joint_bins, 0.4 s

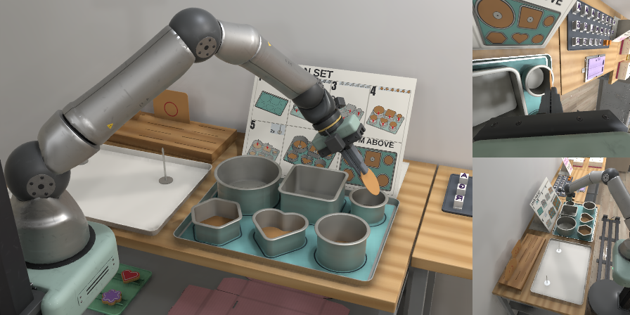R joints 48 51 16 81 -67 44 10, 526 -506 966, 0 -60 -80, 0 -80 60, 0. Torso joints 588. Base. Camera -776 -733 1736, 81 33 -49, 36 -93 -3

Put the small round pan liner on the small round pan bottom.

126 134 125 126 126 126 131 0 128 128 128 128
